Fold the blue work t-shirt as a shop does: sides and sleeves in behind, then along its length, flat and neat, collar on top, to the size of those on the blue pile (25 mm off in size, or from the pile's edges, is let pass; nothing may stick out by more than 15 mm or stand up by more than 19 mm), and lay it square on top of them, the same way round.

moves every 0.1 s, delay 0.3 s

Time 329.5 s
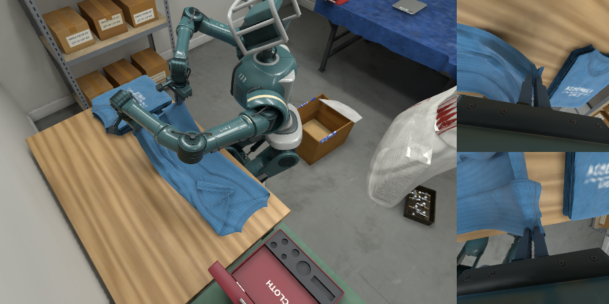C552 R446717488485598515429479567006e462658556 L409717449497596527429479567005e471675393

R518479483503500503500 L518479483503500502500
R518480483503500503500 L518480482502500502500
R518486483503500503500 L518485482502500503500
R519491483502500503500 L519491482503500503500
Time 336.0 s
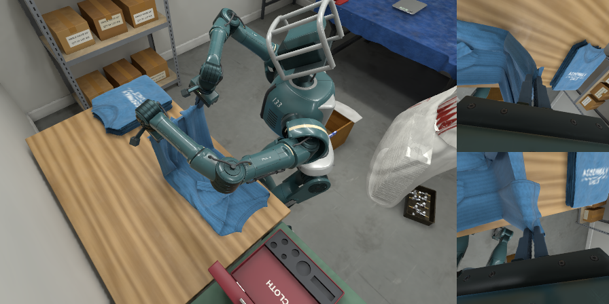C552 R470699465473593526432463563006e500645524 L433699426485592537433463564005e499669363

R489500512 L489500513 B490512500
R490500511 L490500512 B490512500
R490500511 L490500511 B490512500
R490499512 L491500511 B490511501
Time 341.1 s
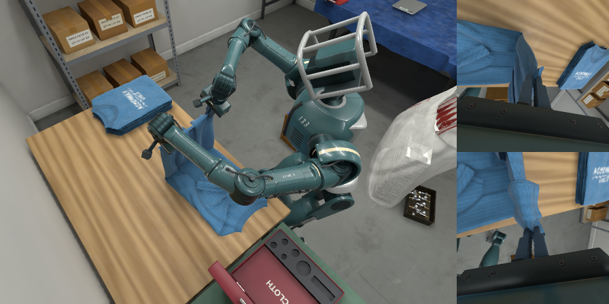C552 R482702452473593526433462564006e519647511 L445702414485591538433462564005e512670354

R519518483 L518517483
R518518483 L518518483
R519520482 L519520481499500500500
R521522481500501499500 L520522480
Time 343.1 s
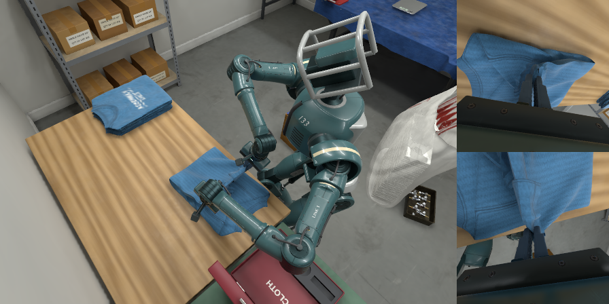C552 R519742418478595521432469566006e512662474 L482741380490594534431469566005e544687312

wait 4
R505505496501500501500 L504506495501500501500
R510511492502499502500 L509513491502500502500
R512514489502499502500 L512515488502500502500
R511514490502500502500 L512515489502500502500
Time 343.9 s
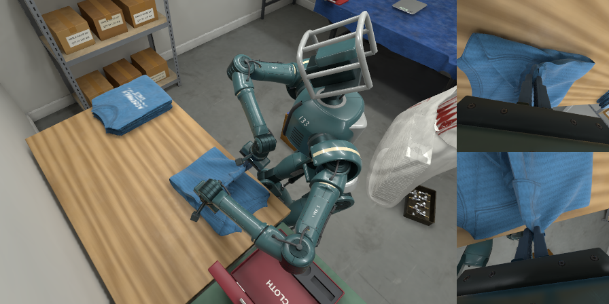C552 R519742418478595521432469566006e512662474 L482741379490594534431469566005e544687313

R510514491502500502500 L511514490502500503500
R511514490502499502500 L511515489502500503500
R511514490502499503500e505515481 L511514489502500502500
R510514490502499503500e497539488 L511514489502499502500
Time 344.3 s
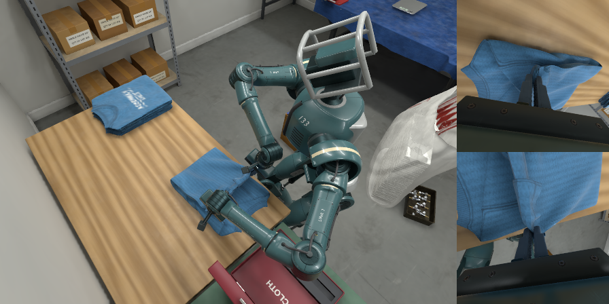C552 R524748414475594524432465565006e514665466 L487748375487592537432465565005e551689309

R510513490502499502500e491568496 L511513490502499502500
R509512491502499502500 L510513490502499502500
R505508494501500502500e502560499 L507508493
R502503498e501547503 L504503497
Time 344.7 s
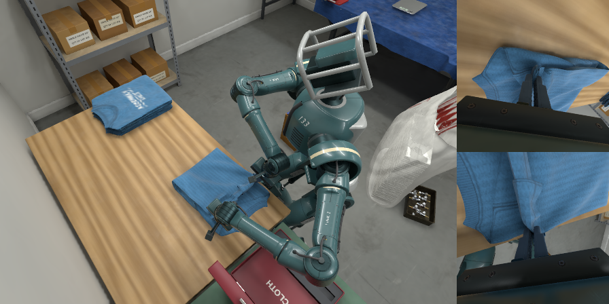C552 R528754409471592527433460562006e515674459 L492754370483590540433460563005e559691306

L500501500500500500500
hold
hold
hold
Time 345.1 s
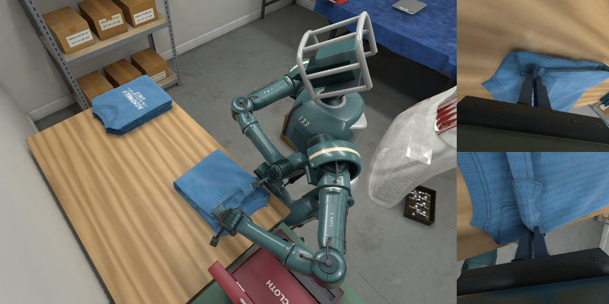C552 R531756407469591529433458562006e514698459 L494757368482589541434458562005e564691304

hold
R501502497501500501500e506529499 L502501495501500502500
Re508535499 L503503490503500503500
L503503492502500502500
hold
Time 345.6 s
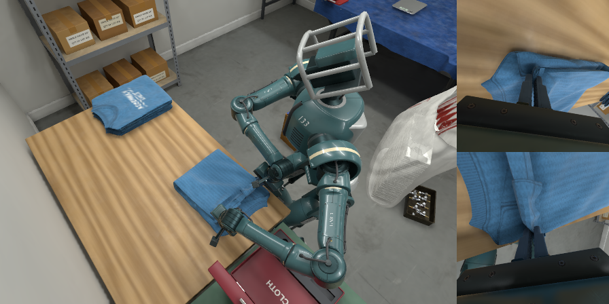C552 R530756407469591528434458562006e514698459 L494757368481589541434458562005e564691304

hold
hold
hold
hold
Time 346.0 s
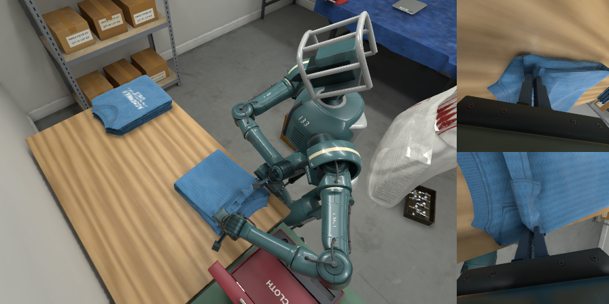C552 R531757407468590529434457561006e516707459 L495758365479588543435454561005e568691303

R500501497500500499509 L499499501498500498510
R500501495499501498518 L498499502496500496518
R500501496497501497500 L498499502496500496500
R500499499497500497511e496497505 L499498501497500496510
R501497500497500497500 L501496499497500496500
R501494499497500497504e495490505 L502495498497500496504
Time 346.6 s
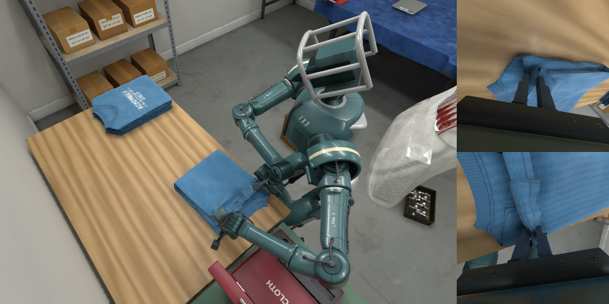C552 R531757405470591529433458562019e516707459 L494757366482589541434458562020e565691304

R502491498496500496500e494484505 L502491498496500496500
R502487498495500495504e493480506 L502487498495500495504
R502483498495500494500e493481508 L502482498495500494500
R502479499494500493504e492477511 L501478499494500494504
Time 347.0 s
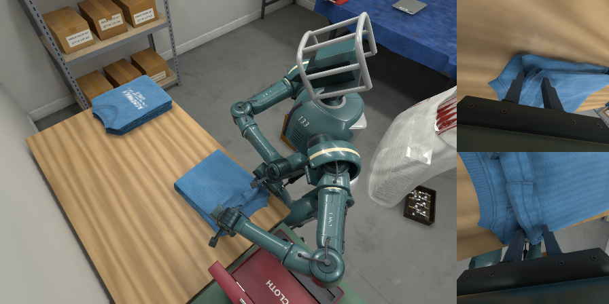C552 R531756405474593524432465564034e515705461 L495756365487592536432465564034e563691305

R500475500493500492500e491472515 L500475501493500493500
R498474502493500492500e491471518 L498474503493500492500
R499482502e494482512 L498482503496500495500
R500494501499500498500e498495504 L500494501498500498500
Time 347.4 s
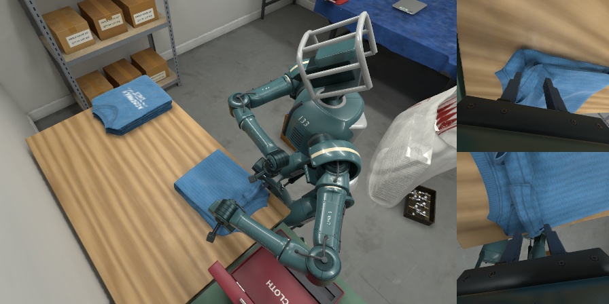C552 R532749404482597517429476566042e512696464 L495748364494596529429476566042e559689306

Re500500501
R500501500500500500500
R498500502 L498501503
R488500512499500499500 L488501513500500499500
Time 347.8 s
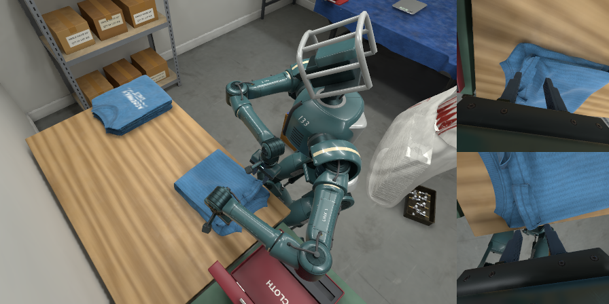C552 R531741405489599510428485568042e509688469 L495741365501598522428486568042e553687308

R477501523498500498500 L477502525499500497500e464496518
R471502529497500497500 L471502531498500497500e456494525
R472501529497500497500 L471502531498501498500
R473501528498500497500 L473501530498500498500
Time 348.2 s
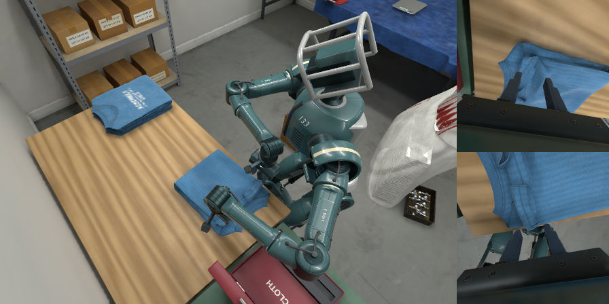C552 R530741407490599509428486568042e508688472 L493741367502598522428486568042e550687309

R472501528498500497500 L473501530498500498500
R472501529498501498500 L472501531497500498500
R473502528498501498500 L472502530497501498500
R474504526497500497500 L475504528498501497500
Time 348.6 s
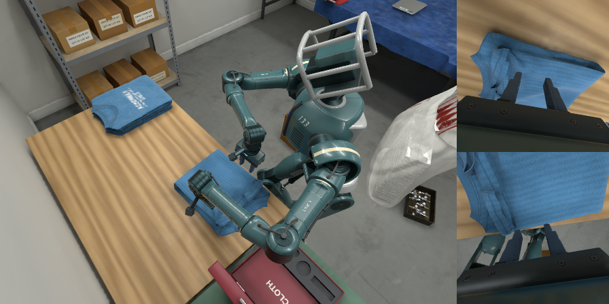C552 R517742419494600505427492568042e505690490 L481742381507598519428492568042e532685321

R476505524497500497500 L477506526498500497500
R476506523498501497500 L477507525498500498500
R477506522498501497500 L478507524497500498500
R477506523497500497500 L478507525497500497500
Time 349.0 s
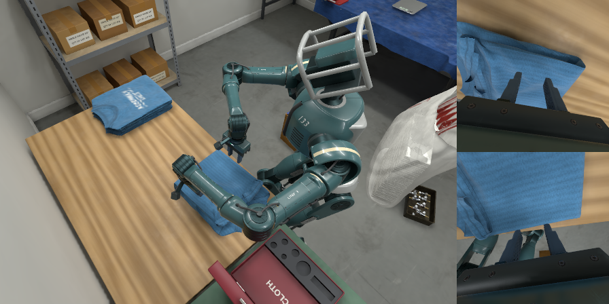C552 R506743432498600501427498569042e506691506 L469743393511598514428498569042e519686336

R476506523497500498500 L478507525497501497500
R476507523497500498500 L477507525497501498500
R478506521498500497500 L479507523498500498500
R487503513 L487504514
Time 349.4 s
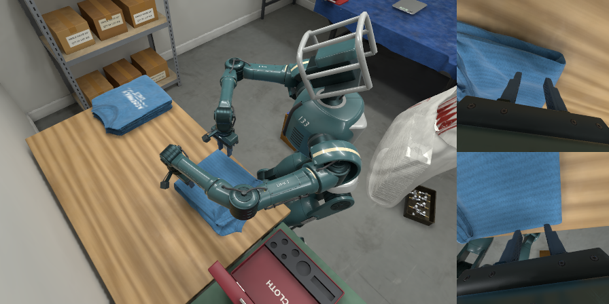C552 R496746442503600497428504569042e509694517 L459746404515598510428504569042e510687353

R496501504499501500500 L495501504499500500500
R500500500 L499500499
R500500500500500500500
hold
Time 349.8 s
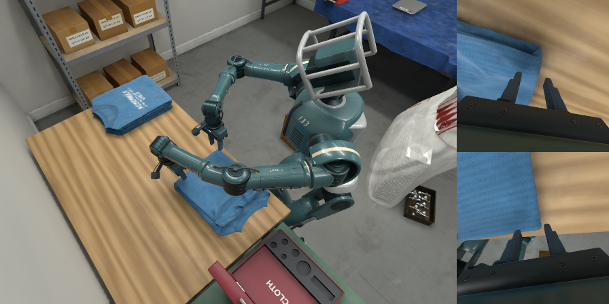C552 R487748450507600494428509569042e511695524 L451749414519598507429509570042e506689373

R500501500 L500501499
R499506499 L498505497
R497511499501499500500 L496511495500499500500
R496514499 L495514495500498500500
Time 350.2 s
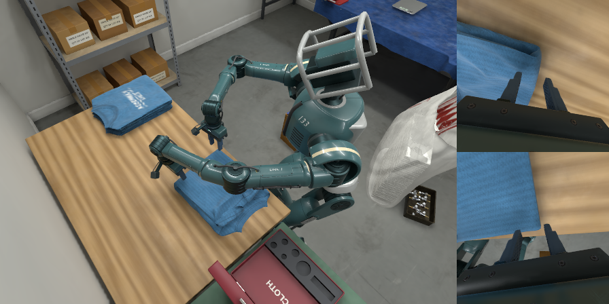C552 R487748450506600494429509569042e512696524 L451749413519598506429509570042e506689373

R497515500500499500500 L495515495
R498519500 L497519497
R499523500 L499523499
R500516500 L500517500
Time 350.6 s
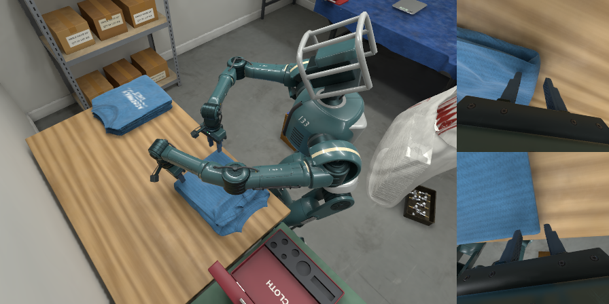C552 R486752450506600495428508569042e511697523 L449752412518598507428509569042e506692374

hold
R500500500
hold
hold
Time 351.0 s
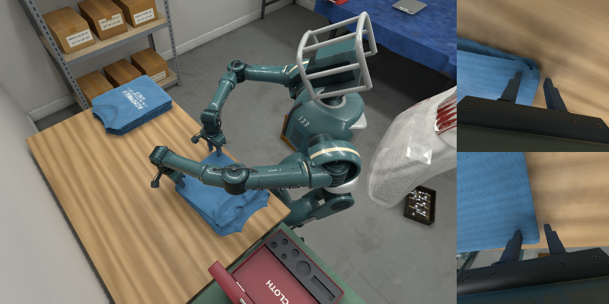C552 R486760450506600495427508568042e512701523 L448760411518598507428509568042e506696376

hold
R500501500 L500501500
R500502500
R500502500 L500502500
R500502500
R500502499
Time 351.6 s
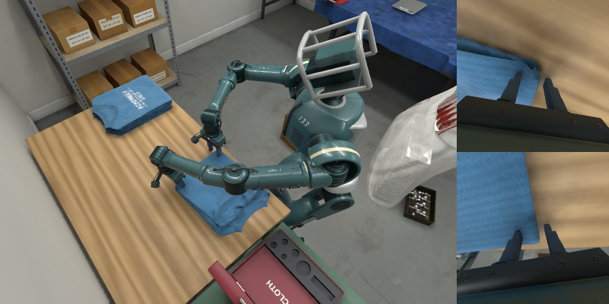C552 R486760450506600494427508568042e512701523 L448760411518598507428509568042e506696376

R500502499 L500501500
R500502500 L500502500
R500502500
R500502500
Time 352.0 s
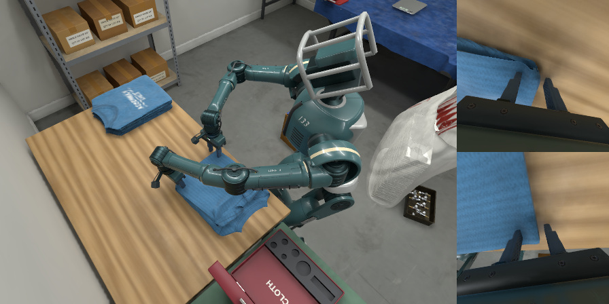C552 R486761450506600494427508568042e512702522 L449761411518598507428509568042e506696376

R500502500
R500502500 L499502500
R500502500
hold
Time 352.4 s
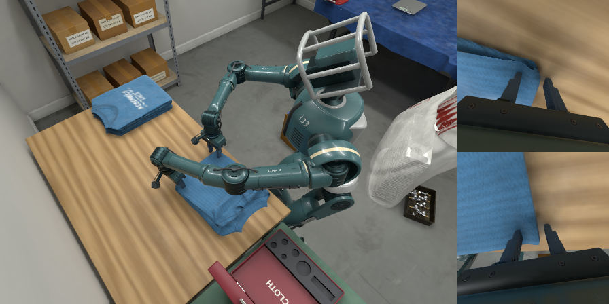C552 R486762450506600494427508568042e512702522 L449761411518598507428509568042e506696376

hold
hold
R499501500
hold
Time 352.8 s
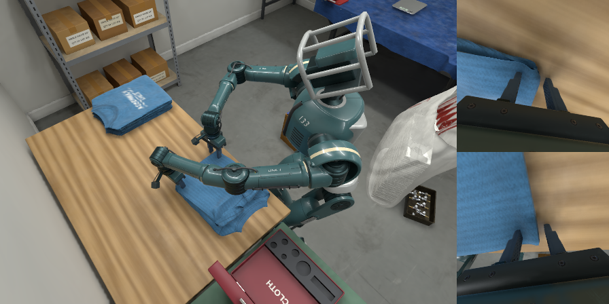C552 R486763450506600494427508568042e512702522 L449761411518598507428509568042e506696377

R500502500
hold
R500501500500500500497 L499502500500500500497
R499501501 L499502501
R499502501500500500495
R498502501 L498501502501500501497
R498501502500500500497 L498502502501500501494
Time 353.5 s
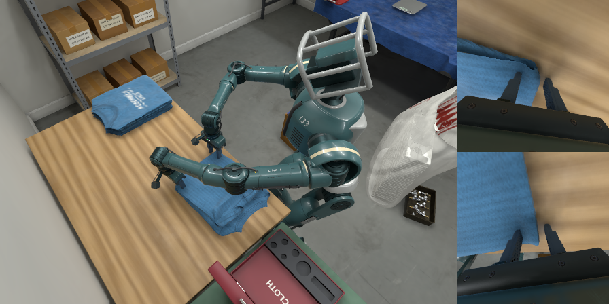C552 R486763450506600494427508568041e512703522 L448761411518598507428509568042e506696377

R498501502 L498502502
R497502502501500500496 L498502502500500500496
L498502502
R498502502500500500497 L498502502500500500497
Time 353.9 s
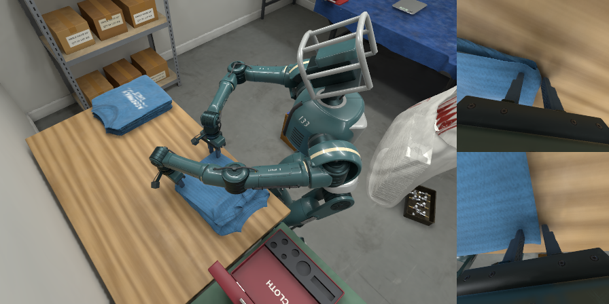C552 R485763450506600494427509568033e512703523 L448761411518598507427508568034e506697378

R498502502 L498502502
R497502503500500500497 L498502502500500501497
L498502502
R497502502501501501496 L497502502501500500496
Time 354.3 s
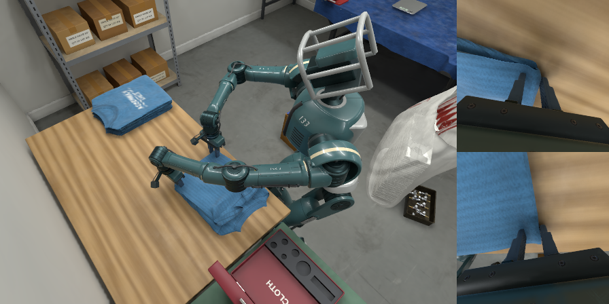C552 R485763451507600494427509568027e512703523 L448761412519598507427509568028e506697380

R497502502
R497502503501500500497 L498502502500500500497
L498502502
R497502503500500500496 L498502503500500500496
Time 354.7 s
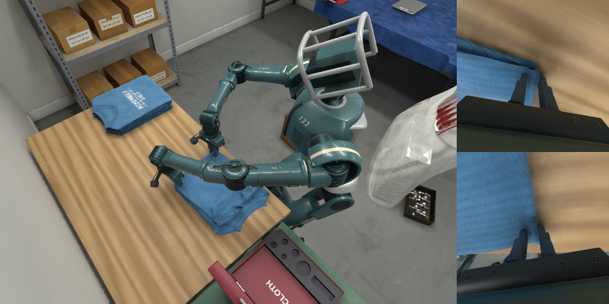C552 R484763451507600494427509568021e512703523 L447761412518598507427509568022e506697381

hold
R498503503501500500496 L499503502501500500496
R498502503 L498502502
R497502503501501501494 L498502503500500500494
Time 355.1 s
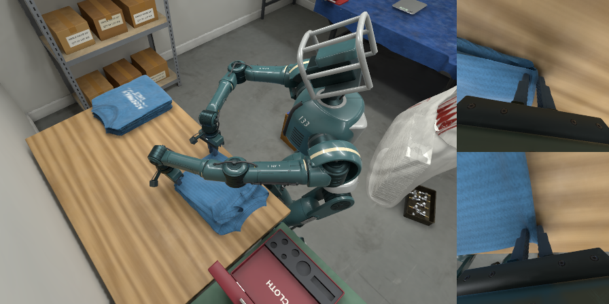C552 R484763452507600494427509568016e512702523 L446761413518598507427509568016e506697384

R496502504500501501494 L497503504500500500494
R496502504 L497503503
R497503503501500500500 L498502502
R498502502
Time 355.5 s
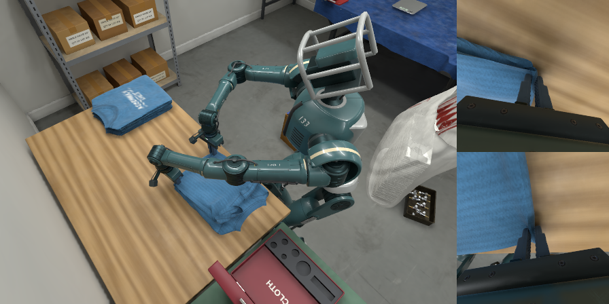C552 R483763452507600494427509568008e512702523 L446761413518598507427509568007e506697387

hold
hold
hold
hold
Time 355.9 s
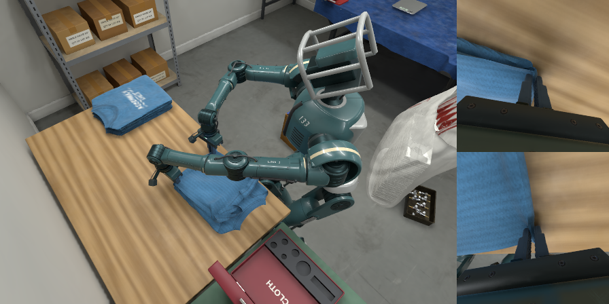C552 R483763453506600494427509568008e513702524 L445761414518598507427509568007e507698391

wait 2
R499500501 L499500501
R499494501e500492500 L499494501e500492496
R499485501e500485500 L499485501e500484493
R499479501e500481501 L500479500e499481493
R500480501e500482500 L500480500500500500490e500481497
R500484500e500484500 L500484500e501483500
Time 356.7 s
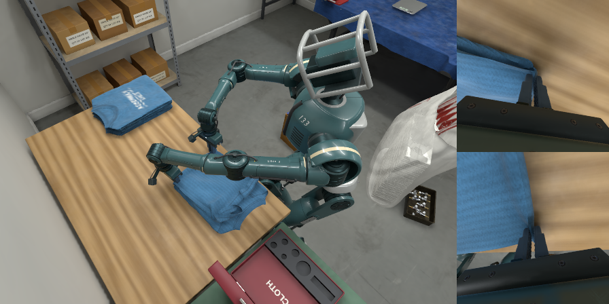C552 R482761453506600494427509568007e512701524 L445759414519598507427509568006e507696390

R500485500e500484500 L500485500e500485500
R500485500e501484499 L500486500e501485500
R500483500e500483500 L500483500e501483500
R500485500e500484500 L500484500e501483501
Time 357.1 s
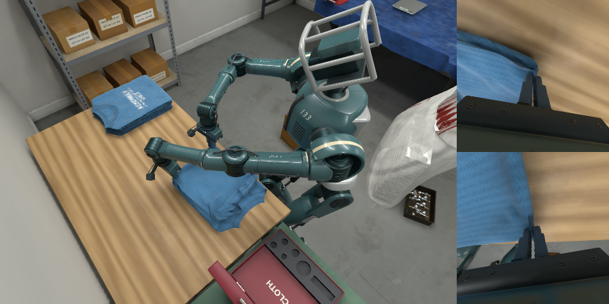C552 R482753453506600495427508568007e512693524 L445751414518598507427509568005e506688389

R500491500e501488500 L500491500e501489504
R500498500 Le502496504
hold
hold
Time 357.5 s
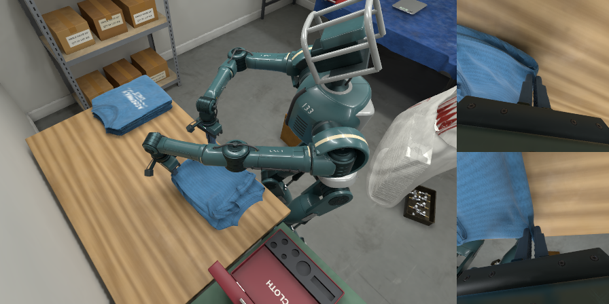C552 R482746453506600495427508568007e512686524 L445744414518598507427509568005e506681389

hold
hold
hold
R504487497 L502490496500500501500
R508474494500501501500 L506479493
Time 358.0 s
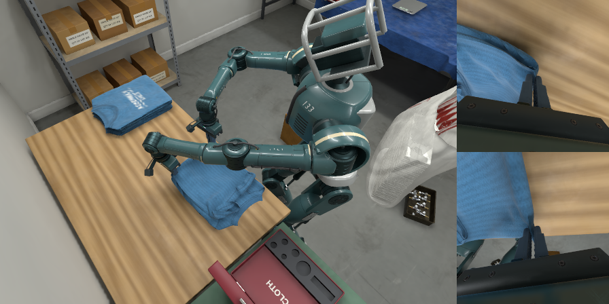C552 R482746453506600495427508568007e512685523 L445744414518598507427509568005e507680390

R510469492 L509472491501501501500
R509471493501500501500 L509471492501501501500
R509472493 L508471492501500501500
R509472492501500500500 L508472491
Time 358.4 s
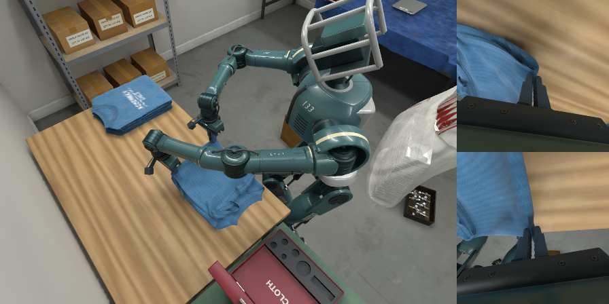C552 R484739451505600494428508569007e512682524 L447739412517598507427508568005e506677380

R509472492501500501500 L509472491501500500500
R509472493501500501500 L509471492501500500500
R508471494501500501500 L507470494501500501500
R507470495 L506469495501500501500
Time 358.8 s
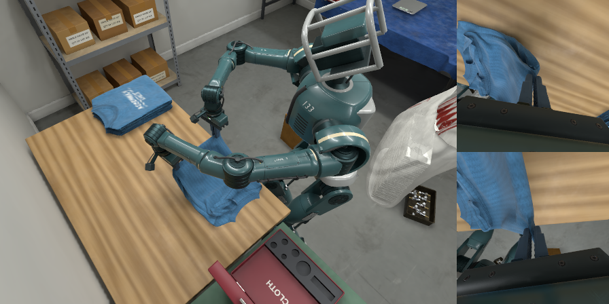C552 R488726448504600496428506569007e511677522 L451727408516598508428506569005e506670367

R506469495501500501500 L505468495501500501500
R505468495502500501500 L505468495501500501500
R506468495502500501500e499477492 L505469495501500501500
R506469495e502469495 L505469494501500501500
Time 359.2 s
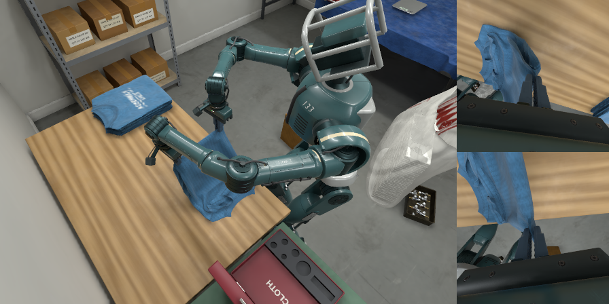C552 R491714445503600497427504569007e510670519 L454714406514598510427504569005e508664360

R506469496501500501500 L505468495502500501500
R505470496501500501500e504472495 L506469495501500501500
R504473496e505473495 L504473496
R503478498501500500500e504480496 L502477498
